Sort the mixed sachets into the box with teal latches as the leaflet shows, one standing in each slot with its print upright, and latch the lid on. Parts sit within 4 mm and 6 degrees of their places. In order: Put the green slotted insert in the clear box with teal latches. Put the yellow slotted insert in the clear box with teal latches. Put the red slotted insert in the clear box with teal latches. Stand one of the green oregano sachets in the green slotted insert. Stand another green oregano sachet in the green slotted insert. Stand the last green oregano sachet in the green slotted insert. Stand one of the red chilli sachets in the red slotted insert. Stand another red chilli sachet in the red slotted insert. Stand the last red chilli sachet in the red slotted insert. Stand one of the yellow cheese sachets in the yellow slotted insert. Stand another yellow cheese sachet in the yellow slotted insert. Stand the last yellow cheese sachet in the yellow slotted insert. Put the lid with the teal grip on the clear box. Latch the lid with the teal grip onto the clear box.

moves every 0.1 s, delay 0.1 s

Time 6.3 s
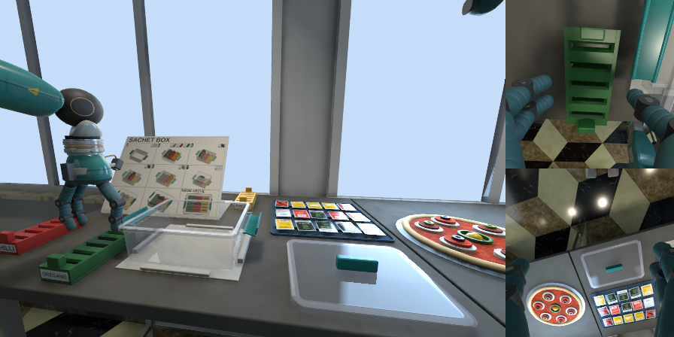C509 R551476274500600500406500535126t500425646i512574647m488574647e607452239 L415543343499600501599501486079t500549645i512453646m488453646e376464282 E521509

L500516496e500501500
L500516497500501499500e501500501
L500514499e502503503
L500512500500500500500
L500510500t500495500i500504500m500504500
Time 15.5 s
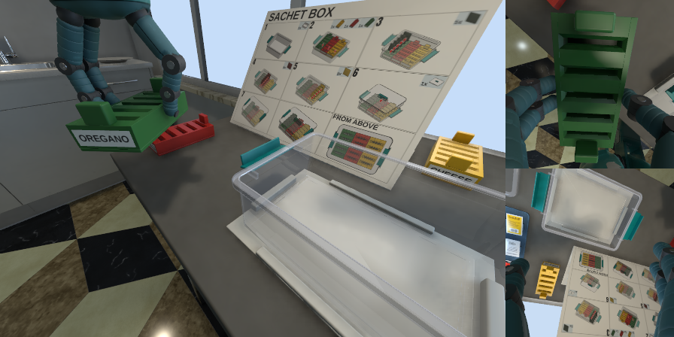C535 R539473288489599509409486538126t500425646i512574647m488574647e607443251 L462517312500600500600500495062t500540645i512461647m488461647e391453290 E515535

R486514517506509509500e504503496
R486514517506509510500e505502495
R486516518506509512500e506503495
R485515518506509513500e506504495
R485514517507509513500e506503495
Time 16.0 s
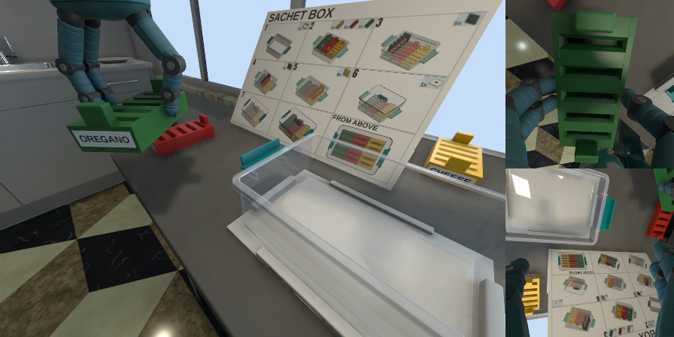C535 R531481297474594522420467551126t500425646i512574647m488574647e609444249 L462517312500600500600500495062t500540645i512461647m488461647e391453290 E515535

R486513517507509514500e506503494
R486514516506509515500e507504494
R486511514506508516500e507503493
R485511512505506517500e507504493
R486509510506505518500e507505492
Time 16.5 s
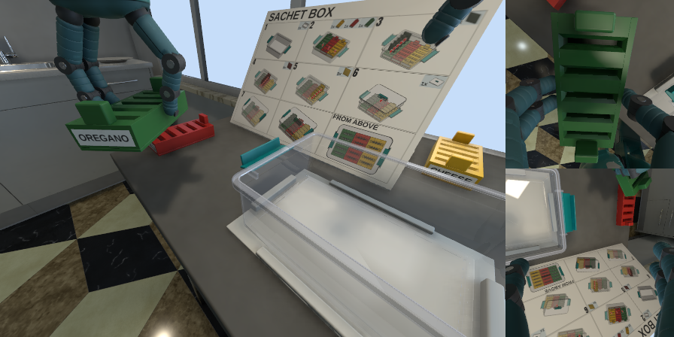C535 R523487306458583536439445557126t500425646i512574647m488574647e612445246 L462517312500600501600500495062t500540645i512461647m488461647e391453290 E515535

R487506509506504519500e507504491
R487503507507503519500e507504492
R489498506509500519500e507504492
R490492505512497518500e508504492
R492483505517494515500e507503492
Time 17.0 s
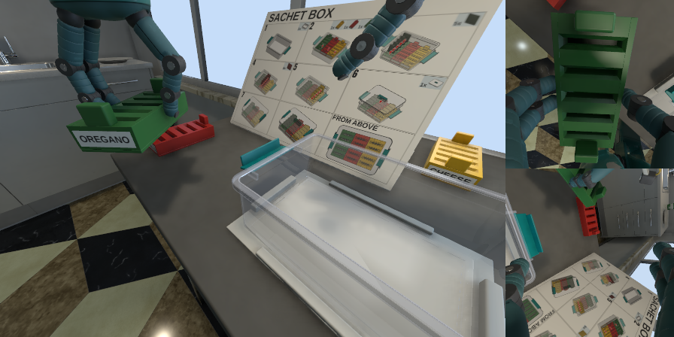C535 R515489311434558549468420552126t500425646i512574647m488574647e616448242 L462517312500600501600500495062t500540645i512461647m488461647e391453290 E515535

R494474503525490512500e507502491
R497468501532486508500e506501491
R499467498536484502500e505501492
R500467495540484497500e504501493
R500472489541483493500e503500494
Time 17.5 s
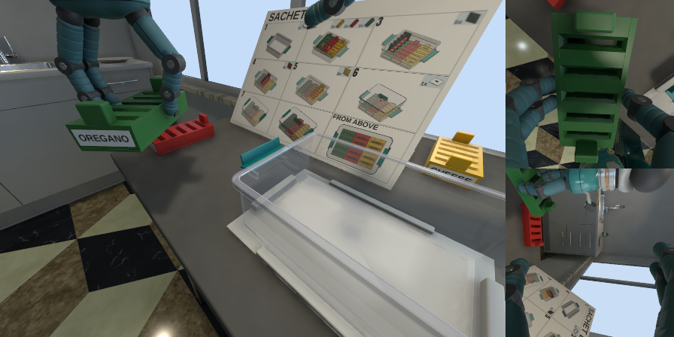C535 R512475312416519551479402502126t500425646i512574647m488574647e619448238 L462517312500600501600500495062t500540645i512461647m488461647e391453290 E515535

R502479487541483490500e503501495
R503486484540483488500e503500496
R505494482539482486500e503500496
R507502480537482484500e503500496
R509508480536482483500e502498495
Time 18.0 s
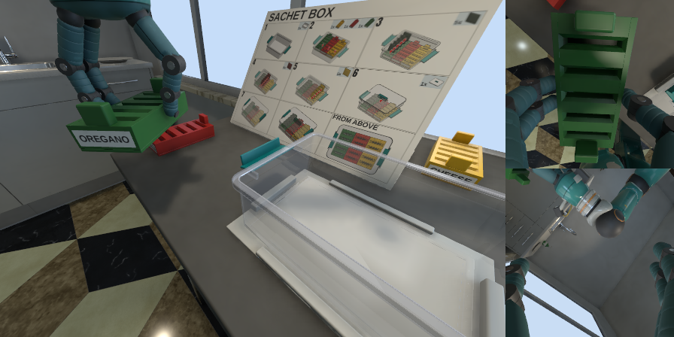C535 R513465304404506529475434429126t500425646i512574647m488574647e620448235 L462517312500600500600500495062t500540645i512461647m488461647e391453291 E515535

R512517481533482481500e502499496
R516523483530482480500e502499496
R522528487528482479500e502499496
R526529489526482478500e501498496
R530532492523483477500e501498496
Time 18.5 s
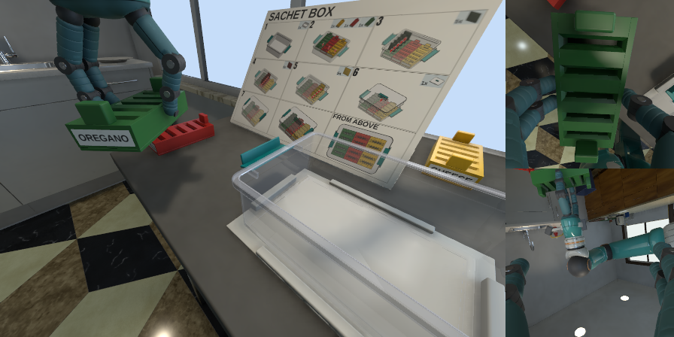C535 R520474294404529505493495400126t500425646i512574647m488574647e622447232 L462517312500600501600500495062t500540645i512461647m488461647e391452290 E515535

R534533495520484476500e501498497
R537532498518484476500e501498497
R541530500516485476500e501498497
R543527502513487477500e501498497
R545525503511488477500e501499497
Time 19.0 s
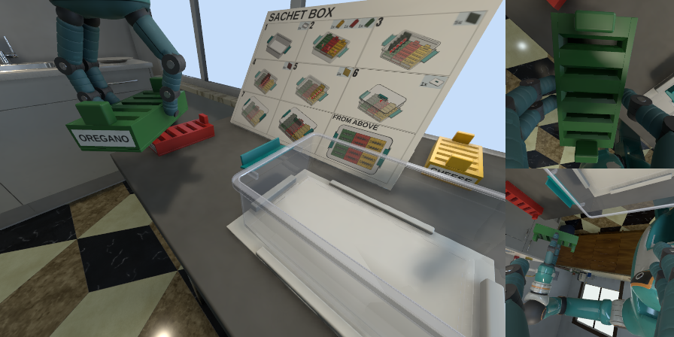C535 R540493292425566497528528408126t500425646i512574647m488574647e623447230 L462517312500600501600500495062t500540645i512461647m488461647e391453290 E515535

R546520504509489477500e501498497
R546516504508490478500e501498497
R544514504506491479500e501499498
R543510504505492480500e500498498
R541508504503494482500e500498498
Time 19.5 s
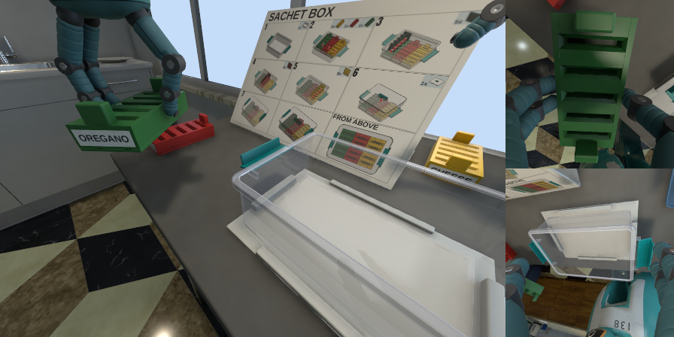C535 R565504294457590498557525421126t500425646i512574647m488574647e624447228 L462517312500600501600500495062t500540645i512461647m488461647e391453290 E515535

R538506503502495483500e501499498
R534504502502496485500e501500499
R531501502502496487500e501500498
R527499501501497488500e500499498
R523500500500498490500
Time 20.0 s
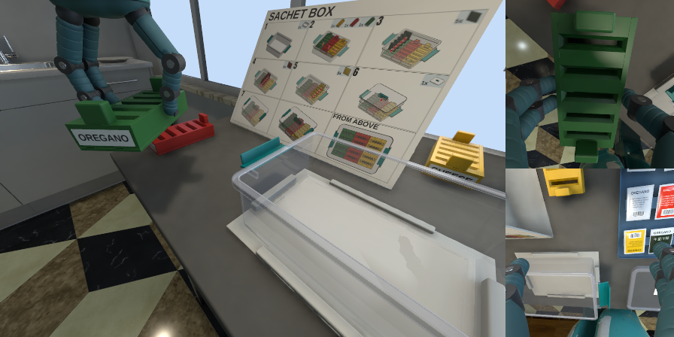C535 R586506296485599500569510428126t500425646i512574647m488574647e624446227 L462517312500600501600500495062t500540645i512461647m488461647e391452290 E515535

R519499501500499492500
R515499501500499494500
R510499500500499495500
R505500500
R502500500
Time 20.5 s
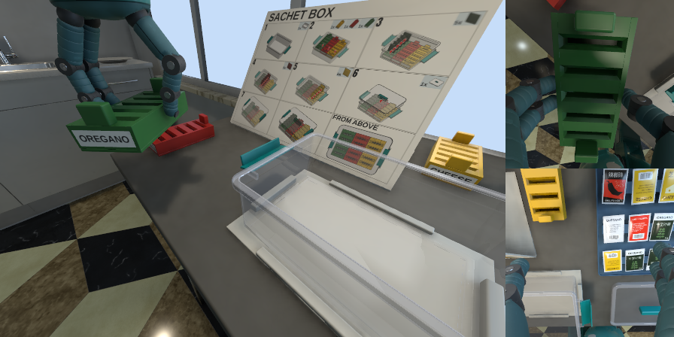C535 R596506296499600500572501430126t500425646i512574647m488574647e624446226 L462517312500600501600500495062t500540645i512461647m488461647e391453290 E515535

hold
hold
L506500498500502500500
L513500495500505500500
L522500491500508500500
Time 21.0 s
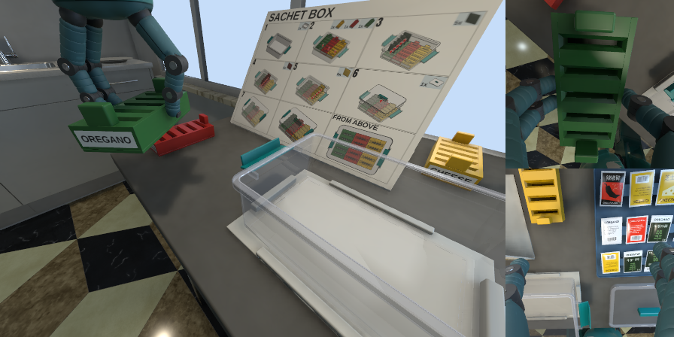C535 R596506296500600500572500430126t500425646i512574647m488574647e624446226 L464517312500600501600500493062t500540645i512461647m488461647e392453291 E515535

L530500488500510500500
L540500485500513500500
L548500483500517500500
L555500480500519500500
L559500478500520500500e558502517
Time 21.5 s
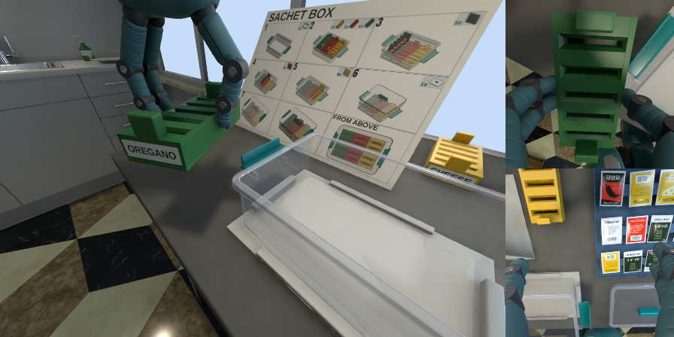C535 R596506296500600500572500430126t500425646i512574647m488574647e624446226 L484517304500600501595501469062t500540645i512461647m488461647e407455299 E515535

L561501478500521500500e561501513
L559501479500521499500e561502508
L554501480499519499500
L546502483500516499500
L533511488500511500500
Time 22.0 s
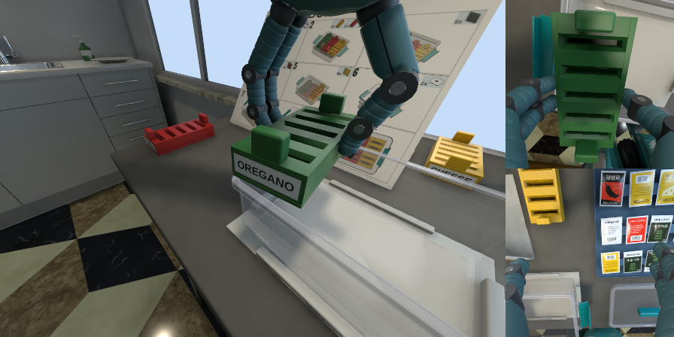C535 R596506296500600500572500430126t500425646i512574647m488574647e624446227 L515517293500600500578500437062t500540645i512461647m488461647e439457306 E515535

L519523492500507500500
L508530497
L502531500500501499500
L500531500
L499529499
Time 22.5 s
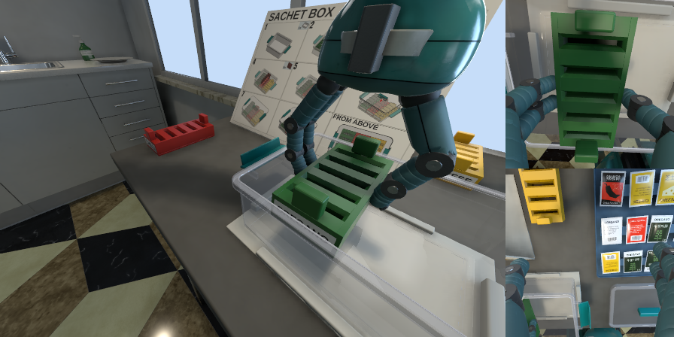C535 R596506296500600500572500430126t500425646i512574647m488574647e624446226 L523531291500600500572500430062t500540645i512461647m488461647e450464305 E515535

L499524499
L500518500
L500510500
hold
hold
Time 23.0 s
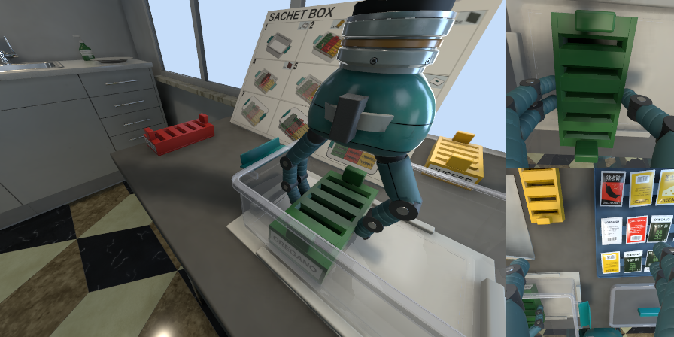C535 R596506296500600500572500430126t500425646i512574647m488574647e624446226 L522541291500600500572500430062t500540645i512461647m488461647e450470305 E515535

L499502501
L499505501
L499505501
L499504500t500490499i500508499m500508499
Lt500497500i500503500m500503500
Lt500501500i500499500m500499500
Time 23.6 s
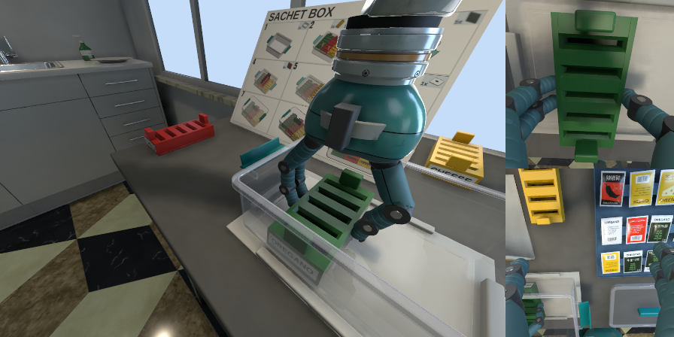C535 R596506296500600500572500430126t500425646i512574647m488574647e624446226 L522543291500600500572500430063t500540645i512461647m488461647e449471305 E515535

Lt500502500i500498500m500498500
Lt500503500i500496500m500497500
Lt500504500i500496500m500496500
Lt500504500
Li500498500
L501499500502501501500
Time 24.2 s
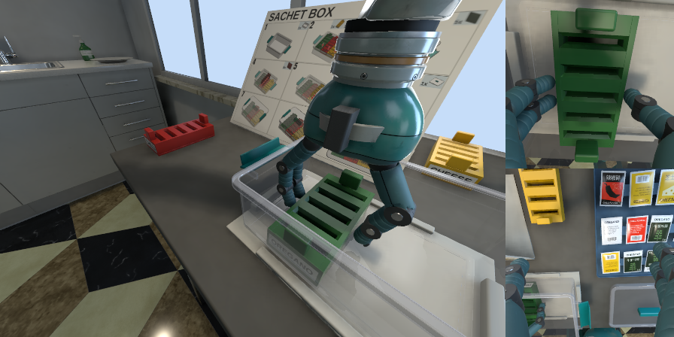C535 R596506296500600500572500430126t500425646i512574647m488574647e624446226 L522543291500600500572500430072t500545645i512456647m488456647e449472305 E515535

L502495500508501508500m500499500
L504491499516500516500
L503489499520500520500
L501490499520500520500t500496500i500504500m500504500
L498495502514500514500t500495500i500505500m500505500
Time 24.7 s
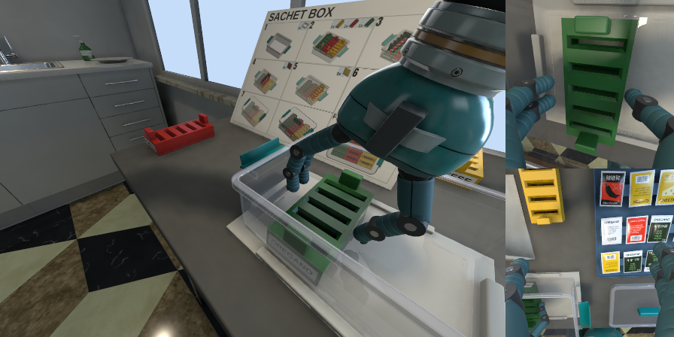C535 R596506296500600500572500430126t500425646i512574647m488574647e624446227 L522539291477595522567532433074t500546645i512455647m488455647e464465302 E515535

L496500504506500506500t500495500i500505500m500505500
L494502506t500499500i500501500m500501500
L492501508t500495500i500504500m500504500
L493500507t500491499i500507499m500507499
L496500504t500487498i500510499m500510499
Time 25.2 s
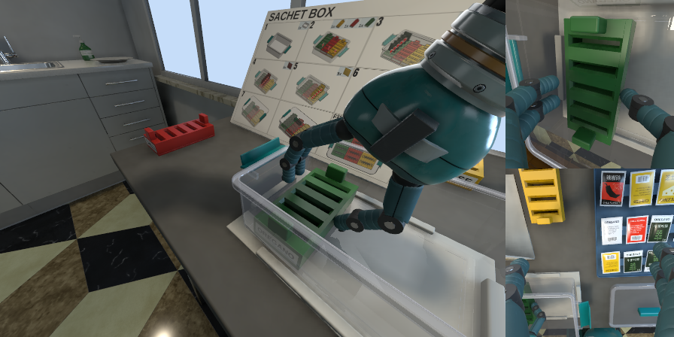C535 R596506296500600500572500430126t500425646i512574647m488574647e624446226 L519538294469590531564544437062t500540645i512461647m488461647e471463299 E515535

L499501502t500501500i500499500m500499500
hold
L500500500
L500498499
L502494498
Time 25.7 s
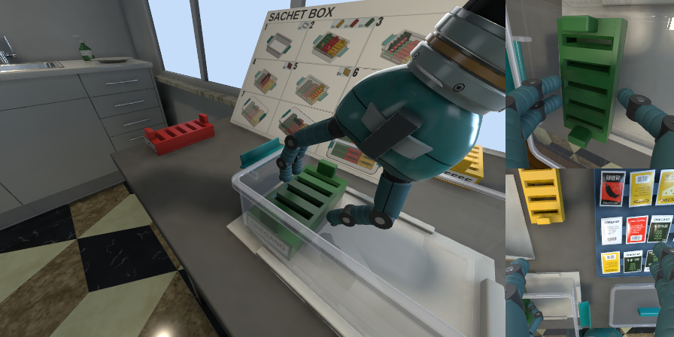C535 R596506296500600500572500430126t500425646i512574647m488574647e624446226 L519539295469590530564543437060t500539645i512462646m488462646e469463300 E515535

L504489497
L504482496498500497500
L504475495495500495500
L503467495492500493500
L500462497491499490500t500504500i500496500m500496500
